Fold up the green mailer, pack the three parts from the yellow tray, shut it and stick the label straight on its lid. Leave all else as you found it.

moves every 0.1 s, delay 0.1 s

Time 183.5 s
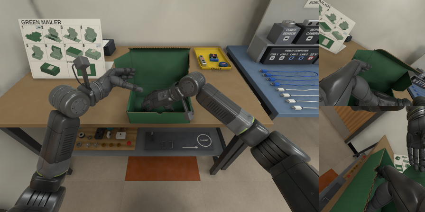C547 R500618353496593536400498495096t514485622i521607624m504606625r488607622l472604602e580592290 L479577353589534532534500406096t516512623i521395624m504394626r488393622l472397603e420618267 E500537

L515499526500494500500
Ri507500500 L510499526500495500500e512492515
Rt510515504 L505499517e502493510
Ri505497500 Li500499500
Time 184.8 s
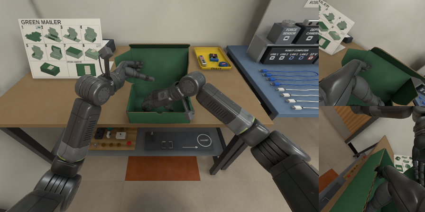C547 R500618353496593535400498494096t514486622i522608623m504606625r488607622l472604602e580592290 L487577367585534540542500409096t516512623i521396625m504394625r488393622l472397603e428615275 E500537

Ri502491503
Lm500498500
Rt512518505
Lm500497500
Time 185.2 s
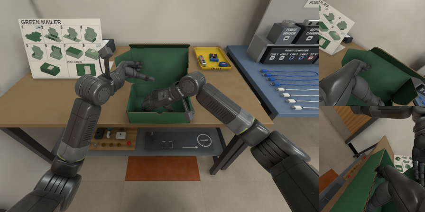C547 R500618353495593535400497494096t514487623i522607624m504606625r488607622l472604602e580592290 L487577367585534540542500409096t516512623i521396625m504394625r488393622l472397603e428615275 E500537

Ri502491503
Rt512518504
Ri502490503
L501499503501501500500
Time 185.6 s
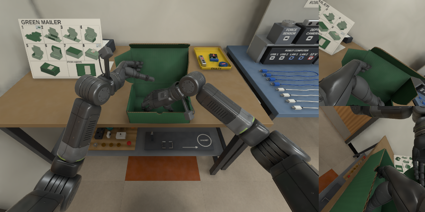C547 R500618353495593535400497494096t515487623i522607624m504606625r488607622l472604602e580592290 L487577367585534540542500409096t516512623i521396625m504393625r488393622l472397603e428615275 E500537

Rt512519504 L503499506501503500500
L505499508500505500500
Ri502490503 L504500508500504500500m501499499
Rt512520504
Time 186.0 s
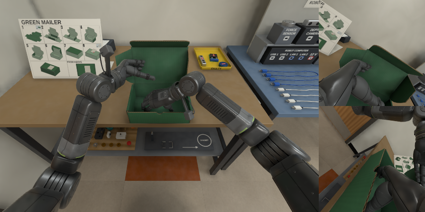C547 R500618353496593535400498493096t515487623i521607624m504606625r488607622l472604602e580592290 L489577369587534536538500408096t516512623i521396625m504393625r488393622l472397603e428613276 E500537

L501500502500501500500
L501499500
Ri502489503 L500499496500501500500m500499500r500498499
L499498480500503500500
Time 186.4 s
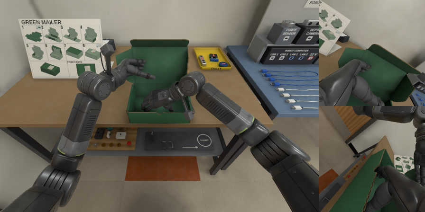C547 R500618353496593535400498493096t515487623i521607624m504606625r488607622l472604602e580592290 L489577370587534535537500407096t516512623i521396625m504393625r488395622l472397603e428613277 E500537

L495497465500505500500r500498499
Ri501489503 L489497457500506500500
L483497457500508500500m500501501r500500501
L476498461500509500500
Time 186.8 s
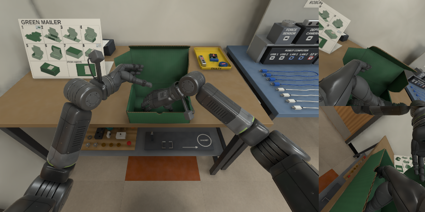C547 R500618352496593535400498493096t515487623i521607624m504606625r488607622l472604602e580592290 L486576356589534530531500405096t516512623i521396625m504393625r488392621l472397603e423616272 E500537

Rt512520505i501488503 L469499466500510500500r500501500
L465500470500509500500r500501500
Ri502487503 L466499474500508500500
Ri502486503 L479499484500505500500
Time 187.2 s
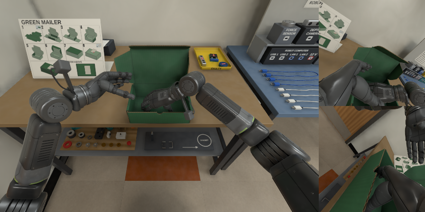C547 R500618352495593535400498493096t515488623i521606624m504606625r488607622l472604602e580592290 L474576342592534519520500402096t515512623i521396625m504394626r488393622l472397603e409616262 E500537

L492499494
hold
Rt511518504i502486504
hold
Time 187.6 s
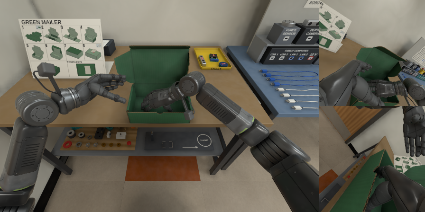C547 R499618352495593535400497493096t516489623i521604624m504606625r488607622l472604602e580592290 L470575340593534516517500401096t515512623i521396625m504394626r488393622l472397603e403615258 E500537

Rt511517503i502487503
hold
Rt511517503 L501501501
hold
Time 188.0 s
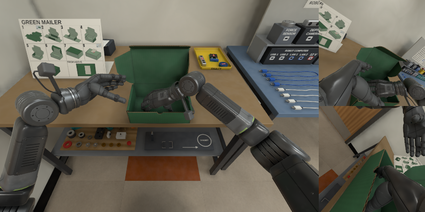C547 R499617352495593535400497493096t516489623i521604625m504606625r488607622l472604602e580592290 L470575340593534516517500401096t515512623i521396625m504394626r488393622l472397603e403615258 E500537

Rt510517504 L501500501
hold
Rt510516504
Ri502488503
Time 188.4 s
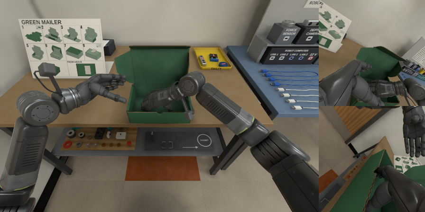C547 R499617352495593535400497493096t516489623i521603625m504606625r488607622l472604602e580592290 L470576340593534516517500401096t515512623i521396625m504394626r488393622l472397603e403615258 E500537

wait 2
Rt510515503
Rt510514503
hold
Rt510514503
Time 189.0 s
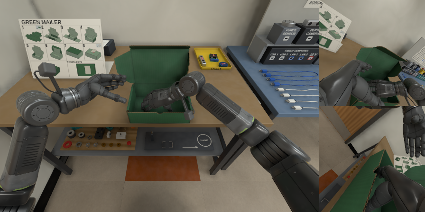C547 R499617352495593535400497493096t515489623i521603625m504606625r488607622l472604602e580592290 L470576340593534516517500401096t515512623i521396625m504394626r488393622l472397603e403615258 E500537

hold
Rt510514503 L494500504500502500500
Rt510513503 L479501513500506500500
L473501523500508500500
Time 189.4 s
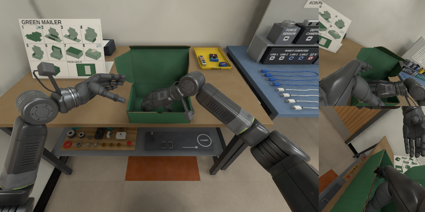C547 R499617352495593535400497493096t515489623i521603625m504606625r488607622l472604602e580592290 L470576340593534515516500401096t515512623i521396625m504394626r488393622l472397603e403615258 E500537

L488502534
Rt509513503 L511503535500501500500
L527503522500495500500
L532501508500490501500
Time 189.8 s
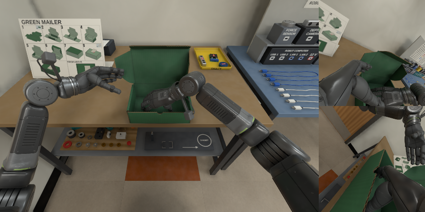C547 R499617352495593535400497493096t515488623i521603625m504606625r488607622l472604602e581592290 L466577353594534509509500400096t515512623i521396625m504394626r488393622l472397603e403610265 E500537

L533499502500487500500
L531498505500488500500
Rt509513503 L529499510500490500500
L527499516500491500500
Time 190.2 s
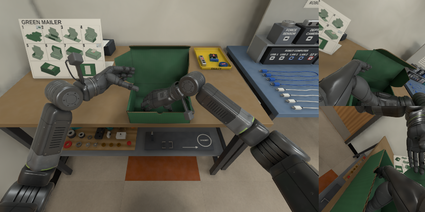C547 R499617352495593535400497493096t515488623i521603625m504606625r488607622l472604602e580592290 L479577356591534523525500403096t515512623i521396625m504394626r488393622l472397603e412614268 E500537

Rt509512503 L524500521500493500500
L520500524500495500500
L515499526500495500500
L510500523500495500500
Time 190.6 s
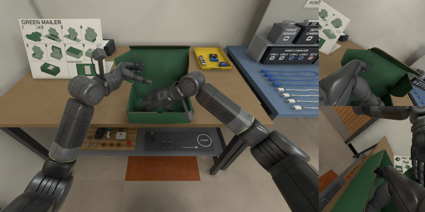C547 R499617352495593535400497493096t515488623i521603625m504606625r488607622l472604602e580592290 L488577365589534531534500406096t515512623i521396625m504394626r488393622l472397603e423614274 E500537

L505500514
Lm500499499
hold
Rt509511503 Lr500498499
Lr500497499
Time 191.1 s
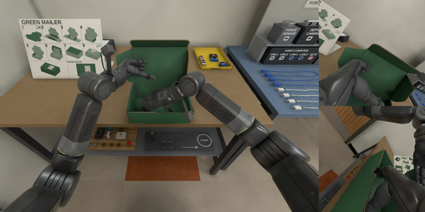C547 R499617352495593535400497493096t515488623i521603625m504606625r488607622l472604602e580592290 L489577370587534535537500407096t515512623i521396625m504395625r487395622l472397603e428613277 E500537

Rt508510503 Lm500498500
Rt508509502 Lr500496499
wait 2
Ri503489503
Lr501496499
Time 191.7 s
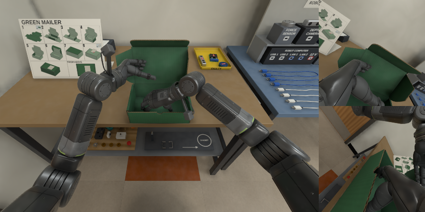C547 R499617352495593535400497493096t515488623i521602625m504606625r488607622l472604602e580592290 L489577370587534535537500407096t516512623i521396625m504394625r487394622l472397603e428613277 E500537

Lm499498500
Rt509509502i503489502
Ri503490502 Lr501495498
Rt509508502
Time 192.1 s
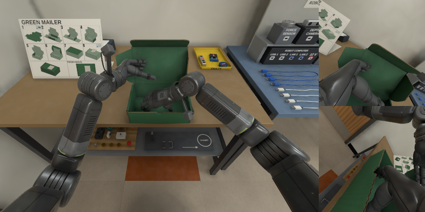C547 R499617352495593535400497493096t515488623i521602625m504606625r488607622l472604602e580592290 L490577370587534535537500407096t516512623i521396625m504393625r488394622l472397603e428613277 E500537

hold
L500500502r500496499
Rt509508502 L500500503
Rt509507502i503489502 L500500503m500499500
L500500503m501500499
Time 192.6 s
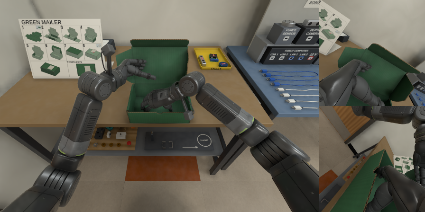C547 R499617352495593535400497493096t515487622i521602625m504606625r488607622l472604602e580592290 L490577370587534535537500407096t516512623i521396625m503393625r488393621l472397603e428613278 E500537

L500500503
hold
Rt508507502i503489503 Lr500494498
L501499500m500501501
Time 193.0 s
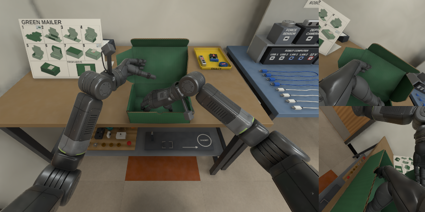C547 R499617352494593535400496493096t515487622i521602625m504606625r488607622l472604602e580592290 L489577371587534535537500407096t516512623i521396625m504393625r488394622l472397603e428612278 E500537

Rt507506502 L499498486500502500500
Rt507506501i503490502 L496497469500504500500r500494498
Rt506506501 L490497458501506500500
L485497456501508500500r500501500
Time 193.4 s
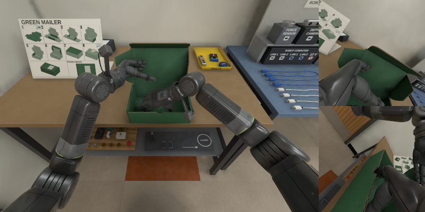C547 R499617352494593535400496493096t515487622i521601626m504606625r488607622l472604602e580592290 L489576365588534533535500406096t516512623i521396625m504394625r488390620l472397603e426614275 E500537

Rt506505501 L478498459500509500500r500504501e463503476
Rt505504500 L472499463500510500500e458499475
Rt504504500 L466500467500510500500r500503501e458496473
L464500471500509500500
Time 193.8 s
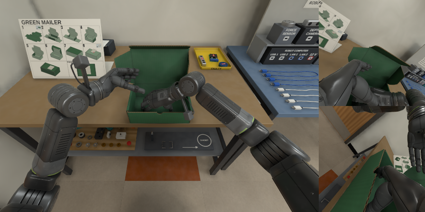C547 R499617352495593535400497494096t515487622i521603625m504606625r488607622l472604602e580592290 L481576349591534524525500403096t515512623i521396625m504394626r488392621l472397603e413616266 E500537

Rt505504501 L474499481500506500500
Rt504505501 L488499491
hold
hold
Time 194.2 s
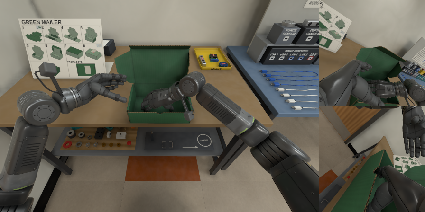C547 R499617352495593535400497494096t514487621i521602625m504606625r488607622l472604602e581592290 L471576340593534516517500401096t515512623i521396625m504394626r488393621l472397603e402615258 E500537

hold
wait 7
L484501510500505501500
L471502521500508501500
L480501533500507500500
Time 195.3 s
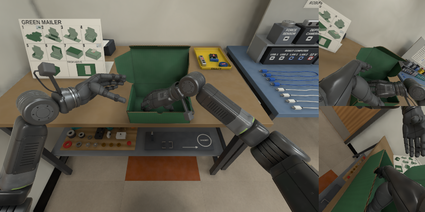C547 R499617352495593535400496494096t514487621i521602625m504606625r488607622l472604602e580592290 L470576340593534515516500401096t515512623i521396625m504394626r488393621l472397603e401614258 E500537

L504503537
L523503526500496500500
L531502511500490500500
L533499503500488500500
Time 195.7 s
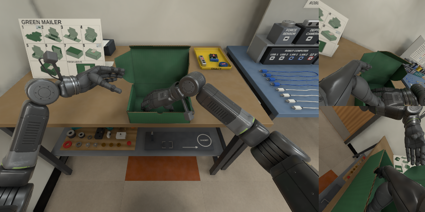C547 R499617352495593535400496494096t514487621i521602625m504606625r488607622l472604602e581592290 L467577353594534509510500400096t515512623i521396625m504394626r488393621l472397603e403610266 E500537

L532499504500488500500
L530499509500489500500
L528499514500491500500
L524499520500493500500
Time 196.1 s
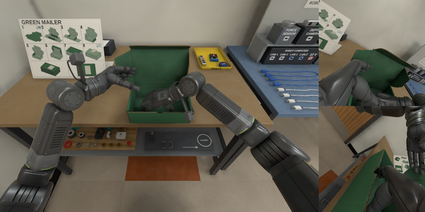C547 R499617352495593535400497494096t514487621i521602625m504606625r488607622l472604602e580592290 L479577356591534524526500403096t515512623i521396625m504394626r488393621l472397603e413614269 E500537

L521500523500494500500
L516500526500495500500
L512500526500495500500
L507500517
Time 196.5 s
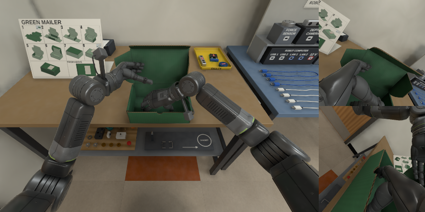C547 R499617352495593535400497494096t514487621i521602625m504606625r488607622l472604602e580592290 L488577365588534532534500406096t515512623i521396625m504394626r488393621l472397603e423613275 E500537

L503500507
Lm500499500
Lm500498499r500498500
hold
Ri504489502 L500500501500500500500r500497500
Lm500498500
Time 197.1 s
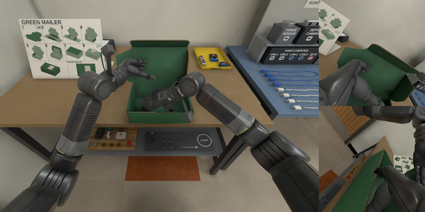C547 R499617352495593535400497494096t514487621i521602625m504606625r488607622l472604602e580592290 L490577370587534535537500407096t516512623i521396625m504395625r487395622l472397603e427612278 E500537

Lm500498500r500496499
Ri503488503
Ri504489503
Ri503488503
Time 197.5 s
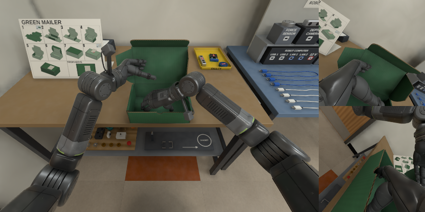C547 R499617352495593535400497494096t514487621i521602625m504606625r488607622l472604602e580592290 L490577370587534535537500407096t516512623i521396625m504394625r487394622l472397603e427612278 E500537

Ri504489502 Lr501496498
hold
Lr501495498
Ri503488503
hold
L499500502
Ri503489502 L499500504
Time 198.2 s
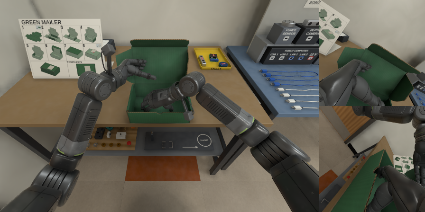C547 R499617352495593535400497494096t514487621i521602625m504606625r488607622l472604602e580592290 L490577370587534535537500407096t516512623i521396625m504393625r488394621l472397603e427612278 E500537

L500500505
L500500505r500495499
Lm500501500
Ri503488503
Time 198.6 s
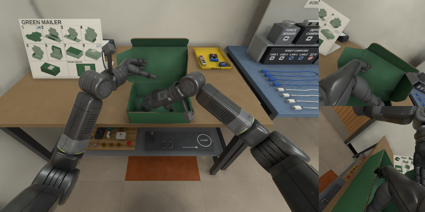C547 R499617352495593535400497494096t514487621i521602625m504606625r488607622l472604602e580592290 L490577371587534535537500407096t516512623i521396625m504393625r487394622l472397603e427612278 E500537

Lr500494498
L499499496
Ri503489502 L497497479501503500500
L494497463500505500500
L488497456500507500500
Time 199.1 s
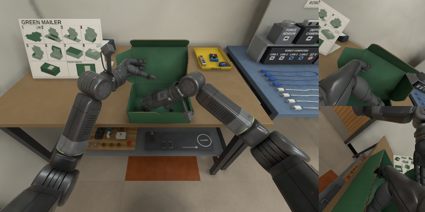C547 R499617352495593535400497494096t514487621i521602625m504606625r488607622l472604602e580592290 L489576368588534534536500407096t516512623i521396625m504394625r487392621l472397603e426612277 E500537

Ri503489503 L482498456500508500500r500502501
Ri503488503 L475499460500509500500r500504501
L469500464500510500500
Ri503489502 L465500469500510500500
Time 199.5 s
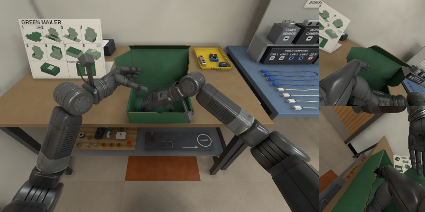C547 R499617352495593535400497494096t514487621i521602625m504606625r488607622l472604602e580592290 L484576353590534527528500404096t516512623i521396625m504394625r487390621l472397603e415616268 E500537

L467500474500508500500
L479499484500505500500
hold
hold
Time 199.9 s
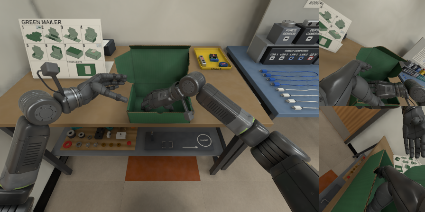C547 R499617352495593535400497494096t514487621i521602625m504606625r488607622l472604602e581592290 L471576340593534516517500402096t515512623i521396625m504394625r487393621l472397603e402614258 E500537

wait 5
Ri503488503
hold
Ri503489502
Ri503489502
hold
Ri503488503
hold
hold
Ri503489502
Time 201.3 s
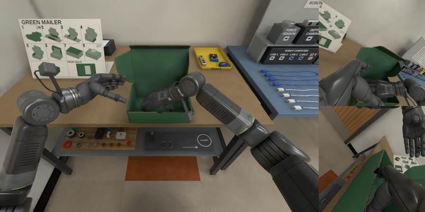C547 R499617352495593535400496494096t514487621i521602625m504606625r488607622l472604602e580592290 L470576340593534516517500401096t515512623i521396625m504394625r487393621l472397603e402614258 E500537

hold
hold
hold
Ri503488503
hold
Ri503489503
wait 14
L480500515500503503500
L460500529499506506500
Rt505504501 L449499539499507506500
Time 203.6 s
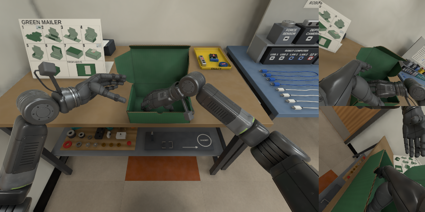C547 R499617352495593535400496494096t514487621i521602625m504606625r488607622l472604602e580592290 L468576342592535514515500401096t515512623i521396625m504394625r487393621l472397603e400613259 E500537

L454499542499508504500
L467501550500507500500
L484503554500506495500
L514504541500505494500
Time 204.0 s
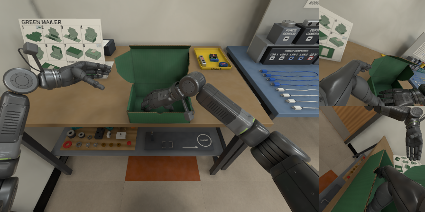C547 R499617352495593535400496494096t514487621i521602625m504606625r488607622l472604602e581592290 L450576359592540504504500400096t515512623i521396625m504394625r487393621l472397603e397602269 E500537

L536503522
L533502497501500499500
L516500479
L503499469
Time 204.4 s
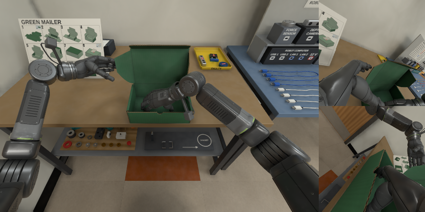C547 R499617352494593535400496494096t514487621i521601626m504606625r488607622l472604602e580592290 L458577369594535499499500400096t515512623i521396625m504394625r487393621l472397603e405601277 E500537

Ri502490502 L502499468
L507500469500498500500
L512500472499496500500
L520500479499494500500
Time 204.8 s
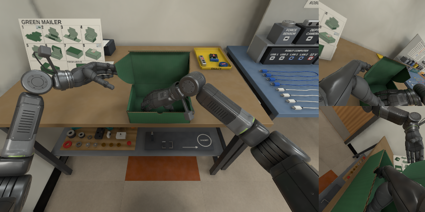C547 R499617352494593535400496494096t514487622i521601625m504606625r488607622l472604602e581592290 L460577357594535501501501400096t515512623i521394624m504394625r487393621l472397603e401606268 E500537

L526499487500493500500
L531499497500491499500
L532499505500489499500e524512507
L532500511500489500500i502501501
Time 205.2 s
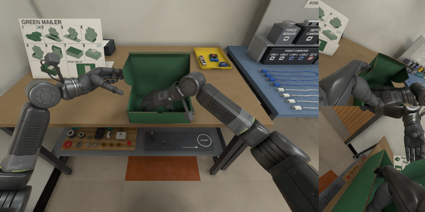C547 R499617352494593535400496494096t514487621i521601625m504606625r488607622l472604602e581592290 L467577351593535509510500401096t515512623i520393624m504394625r487393621l472397603e402610265 E500537

L531500514500490500500
L529501517500492500500
Ri503490502 L527501520500493500500i500501500
L525501523499494501500
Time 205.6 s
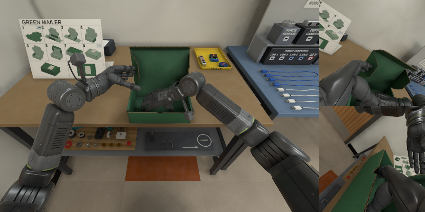C547 R499618352494593535400496494096t514487622i521601625m504606625r488607622l472604602e580592290 L478577355591534524525500403096t515512623i522393624m504394625r487393621l472397603e413614269 E500537

L523501525499495501500i499502501
L518500527500495500500
L513500527500496500500
L508500518500497500500
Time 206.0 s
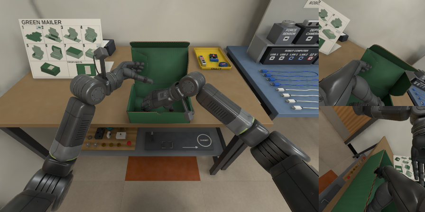C547 R499617352494593535400496494096t514487622i521602625m504606625r488607622l472604602e580592290 L487577365589534532534500406096t515512623i521395624m504394625r487393621l472397603e424613276 E500537

Li500499500r500499500
L501501502r501497500
Lr501496500
hold
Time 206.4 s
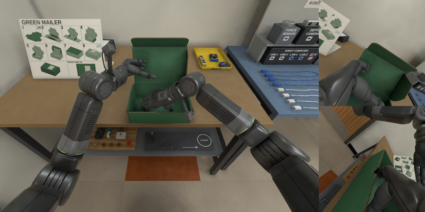C547 R499618352494593535400496494096t514487622i521602625m504606625r488607622l472604602e580592290 L490577371587534535537500407096t515512623i521395625m504394625r487396622l472397603e427612278 E500537

L501501501500501500500r501495499
Lr501494498
hold
Lr501494498
Lr501494498
Lr501493498
hold
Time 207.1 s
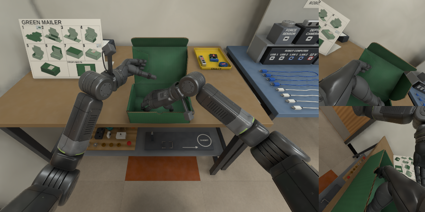C547 R499618352494593535400496494096t514487622i521602625m504606625r488607622l472604602e580592290 L490577370587534535537500407096t516512623i521396625m504394625r488395622l472397603e427612278 E500537

hold
Lr501493497
hold
L499499494500501500500
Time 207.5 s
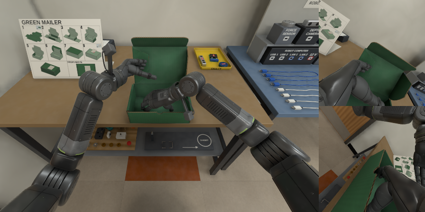C547 R499618352494593535400496494096t514487622i521602625m504606625r488607622l472604602e580592290 L490577370587534535537500407096t516512623i521396625m504394625r488394622l472397603e427612278 E500537

L496497477500503500500
L491497463501505500500
Ri504489502 L486498457500508500500r499497499
L480499458500509500500r499502501
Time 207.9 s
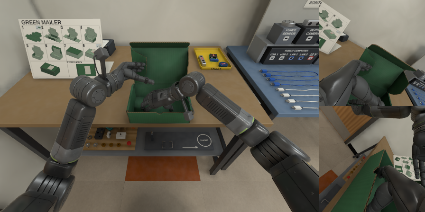C547 R499617352494593535400496494096t514487622i521602625m504606625r488607622l472604602e580592290 L488576360589534531533500406096t516512623i521396625m504394625r489388619l472397603e424614274 E500537

L473499462500510500500r499505502
Ri503488503 L468500467500510500500
Ri503489503 L465500470500509500500
Ri503488503 L469500477500507501500
